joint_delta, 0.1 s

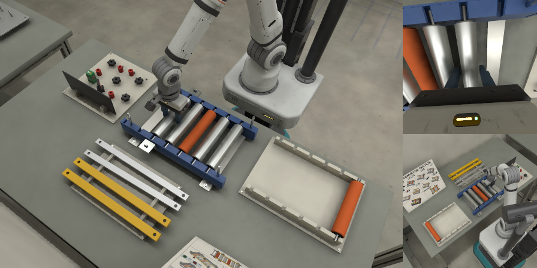R joints 22 16 124 0 40 -24, 444 -153 875, 0 0 -100, 3 -100 0, 45. Torso joints 416. Base. Camera 910 269 1722, -46 -29 -84, -56 83 2

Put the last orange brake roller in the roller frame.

R498471490500539502500 B500500500
